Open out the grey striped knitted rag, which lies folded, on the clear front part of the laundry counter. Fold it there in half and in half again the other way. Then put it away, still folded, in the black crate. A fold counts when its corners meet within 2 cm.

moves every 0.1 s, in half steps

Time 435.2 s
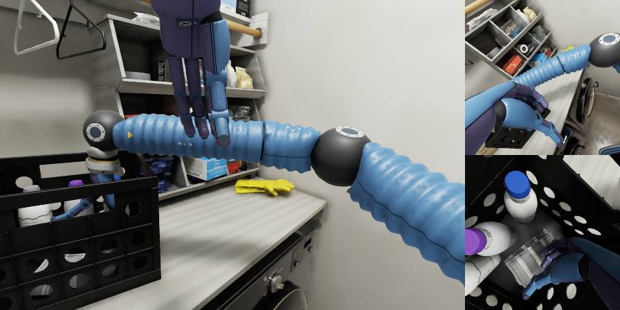C514 R412574371432567471562574527061t515508644i523595642m506574642r489575637e556526362 L495510320516599499526495403058t515495644i523423642m506422642r489422637e376490283

R489458485492490516500i500489500
R492462488492492516500i500490500e499504502
R493468489493494515500i500490500e501484496
R495472491494496511500i500490500
R499482492495498506500t500506501i500499500m500498500
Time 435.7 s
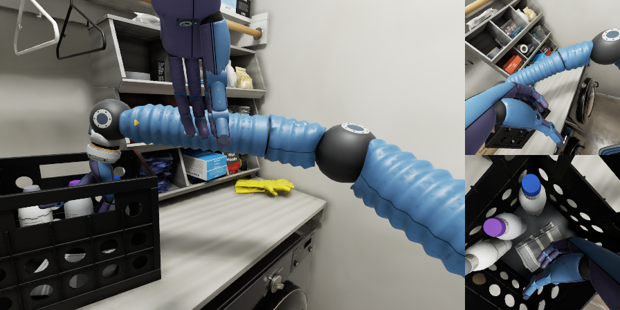C514 R409565368426556463550583526053t515508644i523578642m506574642r489575637e558524362 L495510320516599499526495404058t515495644i523423642m506422642r489422637e376489283

R499490494497498503500t500501500i500499500m499500500
Rt500499500i500498500m500501500
R503496497i500496500m500501500
hold
hold
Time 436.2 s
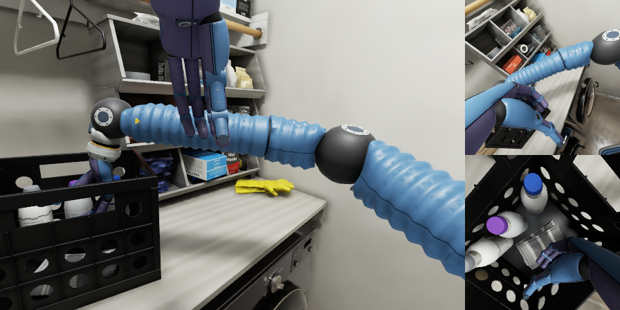C514 R408564368426555461549584525051t515509644i523574642m506574642r489575637e558525362 L494510320517599499526495404058t515495644i523423642m506422642r489422637e376490283

hold
R509476502496502505500
R516454506494502508500e514482499
R524434512493504512500e523464498
R527424514491504514500e527468499
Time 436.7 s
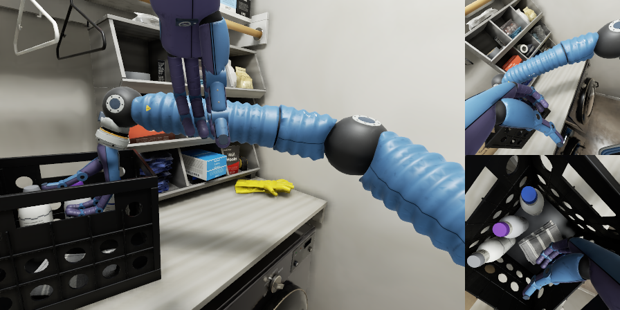C514 R411554370422548461544588520051t515508644i523574642m506574642r489575637e563520363 L494510321517599499526495404058t515495644i523423642m506422642r489422637e376489283

R528420513489504514500e525468498
R525418513489504514500e524470496
R525418513490504515500e523472498
R527420514491502514500e525464492
R531418515492502509500e519464490
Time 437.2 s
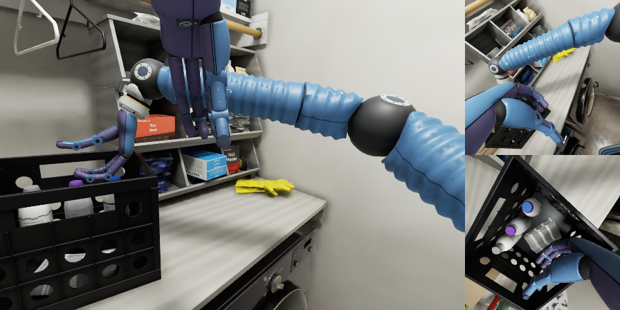C514 R417533374415535460533594511051t515508644i523574642m506574642r489575637e572510362 L495510321516599499526495403058t515495644i523423642m506422642r489422637e376490283

R536414516
R539414516499500504500e511462486
R541414516e513448477
R544414518502500501500e512454479
R546416517503498500500
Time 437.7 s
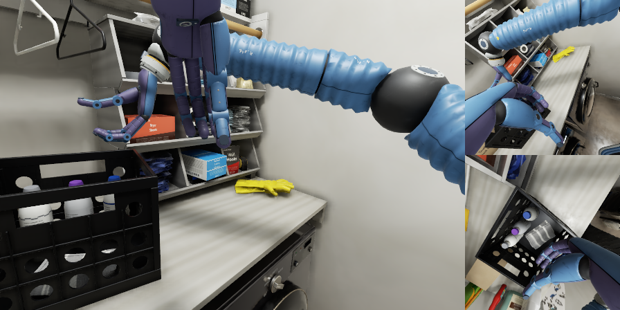C514 R427511379414533460531594510051t515508644i523574642m506574642r489575637e579498358 L495510320516599499526495403058t515495644i523423642m506422642r489422637e376490283

R552422522503498500500
R560432528503496497500
R567446535505492494500
R575458538506488492500
R584476543508482491500
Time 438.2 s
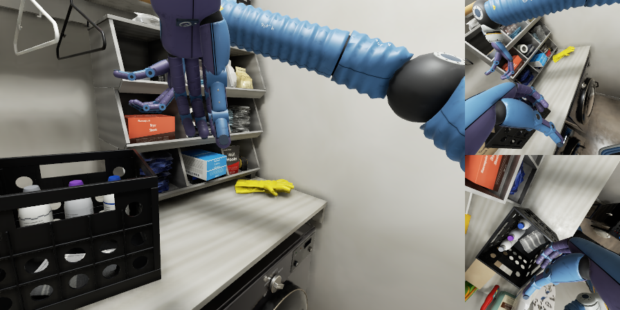C514 R444498388419538455535592516051t515508644i523574642m506574642r489574637e585493356 L495510320516599499526495403058t515495644i523423642m506422642r489422637e375490283

R587490545510478490500
R588500547512476489500e509502502
R587504548513476487500
R588506547513476487500
R587506545513474487500
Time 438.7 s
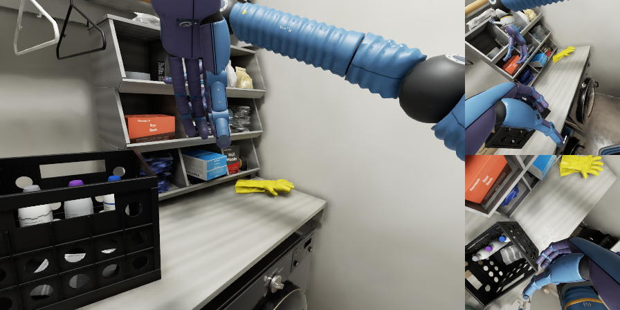C514 R468500401435551444539586534051t515508644i523574642m506574642r489575637e591493357 L495510320516599499526495403058t515495644i523423642m506422642r489422637e375490283

R588506547513474487500
R585506544513476487500
R576504539512480489500
R563502531510482490500
R545502521508488494500
